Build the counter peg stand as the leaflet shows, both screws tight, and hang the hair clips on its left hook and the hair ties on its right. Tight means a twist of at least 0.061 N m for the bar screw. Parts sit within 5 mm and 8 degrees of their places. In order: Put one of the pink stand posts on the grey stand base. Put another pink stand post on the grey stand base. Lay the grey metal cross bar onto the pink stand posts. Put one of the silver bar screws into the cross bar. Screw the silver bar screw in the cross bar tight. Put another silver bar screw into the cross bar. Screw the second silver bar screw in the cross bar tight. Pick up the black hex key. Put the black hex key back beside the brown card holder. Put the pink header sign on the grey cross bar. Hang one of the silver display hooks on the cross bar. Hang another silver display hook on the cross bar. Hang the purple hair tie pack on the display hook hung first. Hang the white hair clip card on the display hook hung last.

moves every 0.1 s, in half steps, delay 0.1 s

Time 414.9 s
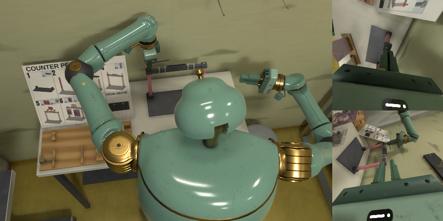C560 R575749432401500515500400501016e645750353 L482749449500600500478499598003e428701402

hold
L499500497
L499498497
hold
L501498498
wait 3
L499500497
L499500496
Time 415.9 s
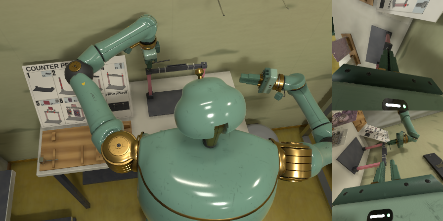C560 R575749432401500515500400501016e645750353 L482749449500600500478500598003e428701402

hold
L501498498
L501498498
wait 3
L500500500
L500502500
hold
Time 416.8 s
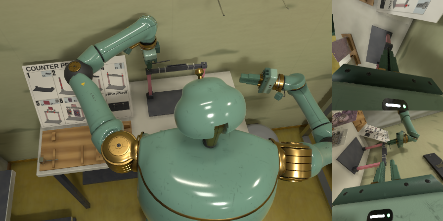C560 R575749432401500515500400501016e645750353 L482749448500600500478500598003e427701402

L501502498
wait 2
L501500498
L501502498
L500502500
L500502500
L500504500
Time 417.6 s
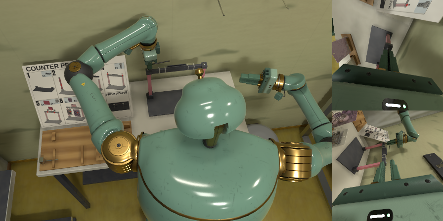C560 R575749432401500515500400501016e645750353 L482750448500600500478499598003e427701402

L500500500
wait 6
L501500498
hold
hold
hold
hold
L501500498501506498500
L501500498501510498500
L501500498500512500500
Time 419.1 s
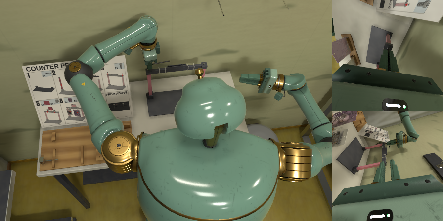C560 R575749432401500515500400501016e645750353 L482750448500600501480499598003e427701402

L501500498500512500500
L501500498500512500500
L501500498500512500500
L501500498500512500500
L501500498500510500500
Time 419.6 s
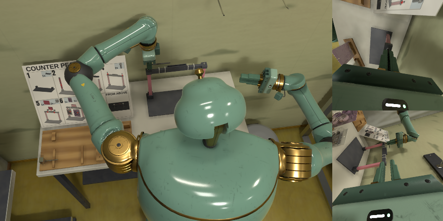C560 R575749432401500515500400501016e645750353 L482750448500600501491499600003e427702402

L500500500500512500500
L500500500500512500500
L501498498500498500500
hold
hold
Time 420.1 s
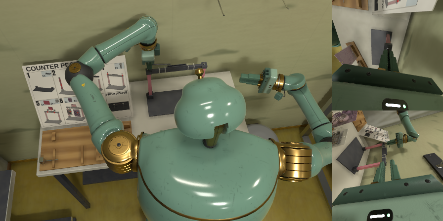C560 R575749432401500515500400501016e645750353 L482750448500600500497500600003e427702402

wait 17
L500500500500502500500
L500500500500504500500
L501500498500504500500
L501500498500504500500
L501500498500506500500
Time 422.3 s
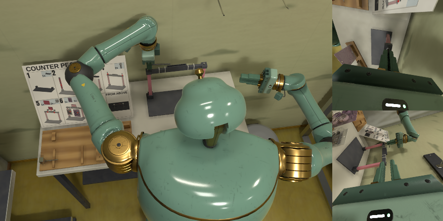C560 R575749432401500515500400501016e645750353 L482750448500600500498500600003e427702402

hold
L500500500500504500500
hold
hold
L499500497500502500500
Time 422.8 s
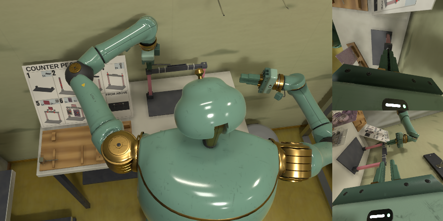C560 R575749432401500515500400501016e645750353 L482750448500600500501500600003e428703402

L499498497500504500500
hold
hold
L501500498502502501500
L501500498502504501500
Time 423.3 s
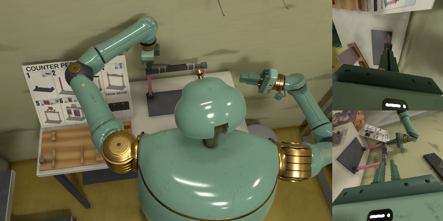C560 R575749432401500515500400501016e645750353 L482750448500600500502500600003e427703402

hold
hold
L500500500500502500500
L500498500500504500500
L500498500500506500500
L501498498500506500500
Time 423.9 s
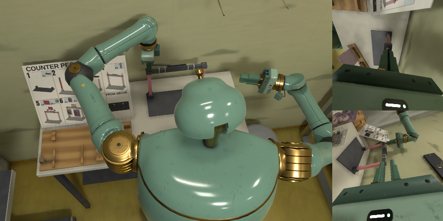C560 R575749432401500515500400501016e645750353 L482750448500600500505500600003e427703402

L501498498500500500500
hold
hold
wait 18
L500498500500504500500
hold
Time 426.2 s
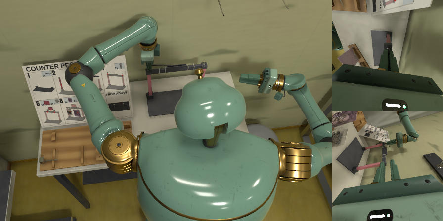C560 R575749432401500515500400501016e645750353 L482750448500600500506500600003e427703402

L501498498500506500500
hold
L501498498500506500500
hold
L500498500502504501500
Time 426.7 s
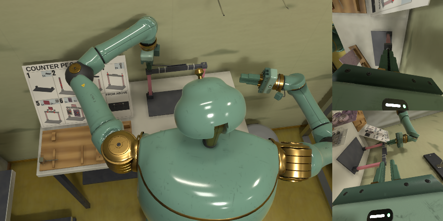C560 R575749432401500515500400501016e645750353 L482750448500600500510500600003e427703402

hold
L501498498500502500500
L501498498500502500500
L501498498500504500500
hold
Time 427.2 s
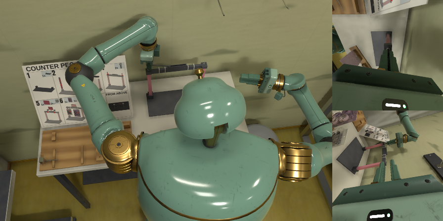C560 R575749433401500515500400501016e645750353 L482750448499600500512500599003e427703402

L500498500500504500500
L500498500500504500500
L501498498500506500500
hold
hold
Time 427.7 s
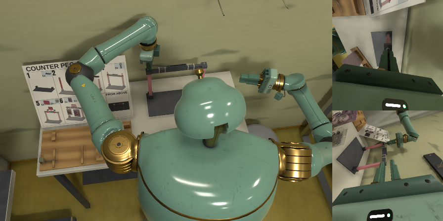C560 R575749433401500515500400501016e645750353 L482750448500600500515500599003e428704402

L500498500500502500500
hold
hold
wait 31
L501498498502494501500
L501498498502486501500
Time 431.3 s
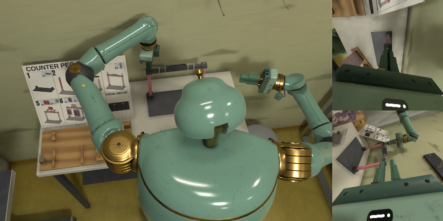C560 R575749433401500515500400501016e645750353 L482750448500600500515500599003e428704402

L500498500500482500500
L500500500500480500500
L500500500500482500500
L500498500500484500500
L500498500501488498500
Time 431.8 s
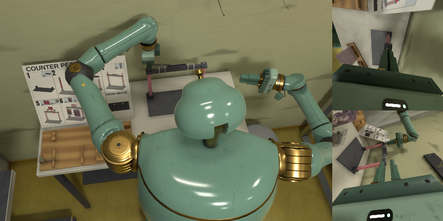C560 R575749432401500515500400501016e645750353 L482750448499600500499499600003e428702402

hold
hold
L501500498
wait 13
L501496498
L501494498
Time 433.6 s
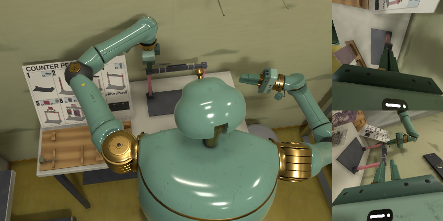C560 R575749432401500515500400501016e645750353 L482750448500600501495499600003e427702402

L500494500
L500494500
L501492498
L499492497
L498494499
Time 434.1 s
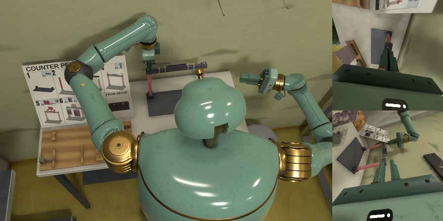C560 R575749432401500515500400501016e645750353 L482749448500600501495499600003e427701402

L500496500
L500496500
hold
hold
hold
L509498497500498500500
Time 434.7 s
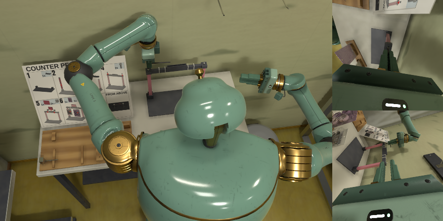C560 R575749432401500515500400501016e645750353 L482748448500600501495499600003e427701402

L519498493500496500500
L532498493500494500500
L542498492500490500500
L552498493500488500500
L558498495500488500500
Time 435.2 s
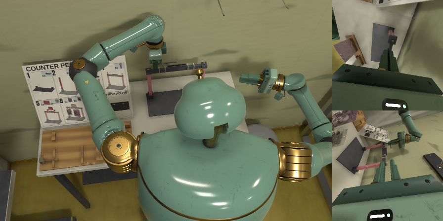C560 R575749432401500515500400501016e645750353 L490748447500600501489499599003e431700404

L561500498500486500500
L561500500500486500500
L561500500501486498500
L561500500501486498500
L561500500500486500500
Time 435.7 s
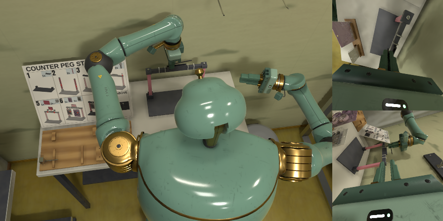C560 R575749433401500515500400501016e645750353 L506748447500600500476500597003e444697409

L560500502500484500500
L560500508503484499500
L558500514503486499500
L557500518500486500500
L557498520500484500500
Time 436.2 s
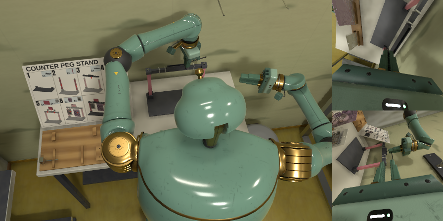C560 R575749432401500515500400501016e645750353 L523748449499600500463500593003e459696411

L556498522503486499500
L555500519503486499500
L551500518503490499500
L545500518503494499500
L533500515
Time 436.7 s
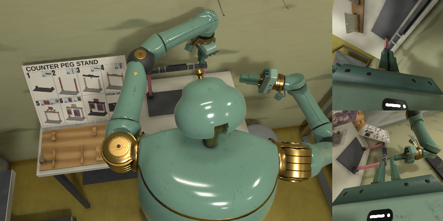C560 R575749432401500515500400501016e645750353 L537748455499600500452500588003e479697411

L522502509500498500500
L510500503
hold
hold
hold
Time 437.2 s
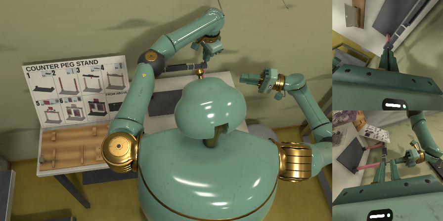C560 R575749432401500515500400501016e645750353 L541749456500600500451500587003e487697409

L500500500
L500502500
hold
L498502499
hold
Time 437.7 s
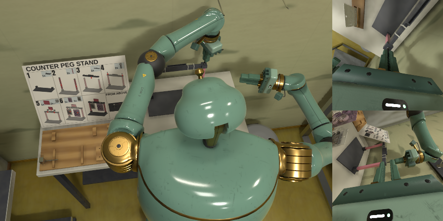C560 R575749432401500515500400501016e645750353 L541749456500600500451500587003e487698409

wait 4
L498500499
hold
L501502498
L501502498
hold
L498502499
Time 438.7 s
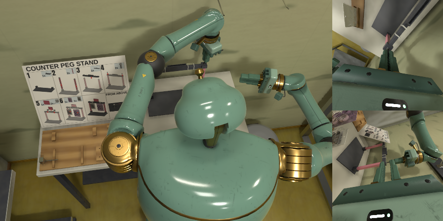C560 R575749432401500515500400501016e645750353 L541750456499600500451500587003e487698409

hold
hold
L500502500
hold
L500498500
L498498499
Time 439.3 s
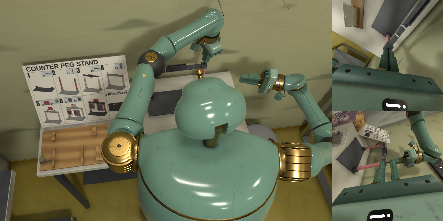C560 R575749432401500515500400501016e645750353 L541750456500600500451500587003e487698409

hold
hold
hold
hold
L499500497500504500500
L499500497500508500500
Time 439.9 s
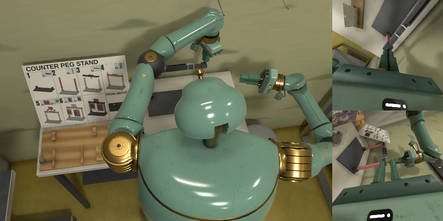C560 R575749432401500515500400501016e645750353 L541750457500600500451500587003e487698409

L500502500500508500500
L500502500500508500500
L501502498500510500500
L499502497502510501500
L499502497500510500500
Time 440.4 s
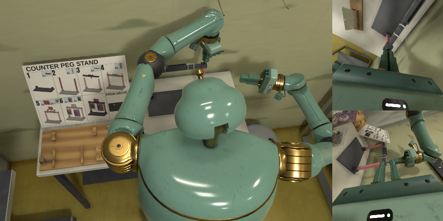C560 R575749432401500515500400501016e645750353 L541750456500600500458500591003e487699409

L498502499500510500500
L500502500500508500500
L498502499500508500500
L499502497499510502500
L499502497499510502500
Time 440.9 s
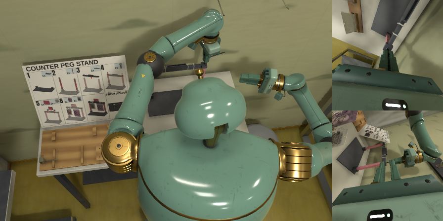C560 R575749432401500515500400501016e645750353 L541750456500600500465500594003e486699409

L500502500500510500500
L498502499500510500500
L498502499502508501500
hold
L498502499500504500500
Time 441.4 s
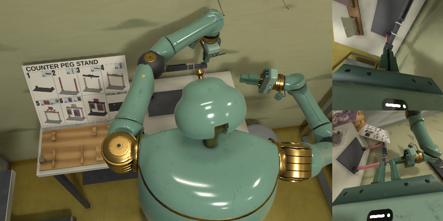C560 R575749432401500515500400501016e645750353 L541750456500600500473499596003e487700409

L498502499500504500500
L498502499500504500500
L498502499500504500500
L499502497500504500500
L499502497500504500500
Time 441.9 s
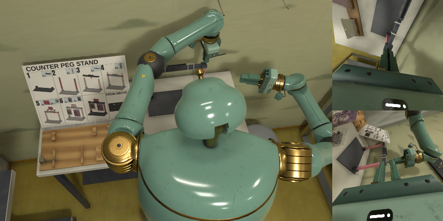C560 R575749432401500515500400501016e645750353 L541750456500600500476500597003e487700409

L498502499500504500500
L500502500500504500500
L498502499502504501500
L498502499502504501500
L498502499500506500500
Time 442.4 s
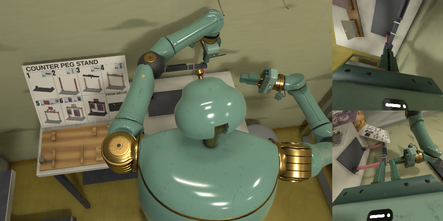C560 R575749432401500515500400501016e645750353 L541750456500600500478500598003e487700409

L498502499500510500500
L499502497500512500500
L498502499500510500500
L498502499
hold
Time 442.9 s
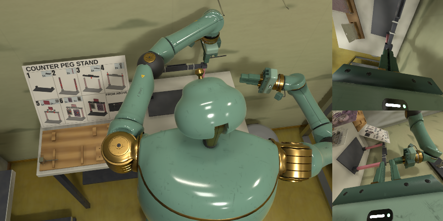C560 R575749432401500515500400501016e645750353 L541750456500600500486500599003e487700409

hold
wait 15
L498502499502494501500
L498502499502486501500
L497502501500482500500
L497502501500480500500
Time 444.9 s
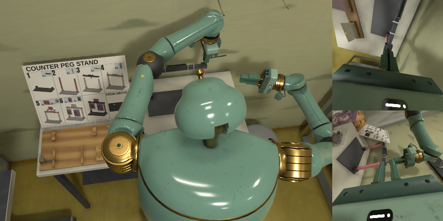C560 R575749432401500515500400501016e645750353 L541750456500600501481499598003e486700410

L498502499500480500500
L498502499500482500500
hold
L498502499499496502500
hold
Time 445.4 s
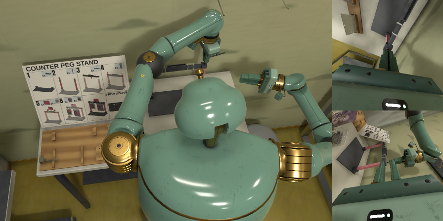C560 R575749432401500515500400501016e645750353 L541750456500600501467499594003e486700410

hold
hold
hold
hold
L498502499500500500500
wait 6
L499500497500498500500
L499500497500496500500
L500498500500496500500
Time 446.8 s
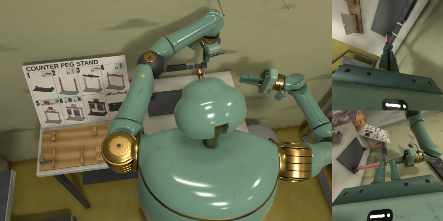C560 R575749432401500515500400501016e645750353 L541750456500600501466499594003e486700410

L500496500500496500500
L501492498
L501492498500498500500
L501492498
L500494500
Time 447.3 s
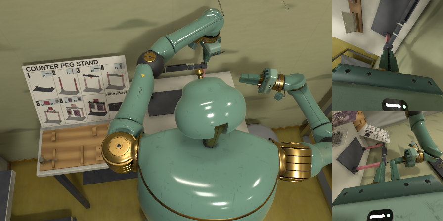C560 R575749432401500515500400501016e645750353 L541749456500600500463500593003e487699409

L500494500
hold
hold
hold
R500500500500500500507 L497498491500496500500
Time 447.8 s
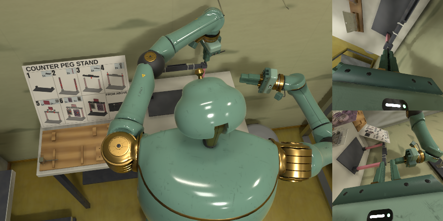C560 R575749432401500515500400501016e645750353 L541748456500600500463500593003e487698409

L494498479500492500500
R499498497 L492498466500486500500
R497498497 L491496455500480500500
R492498498 L487496450498476499500
R486498498500498500500 L482498450498474499500
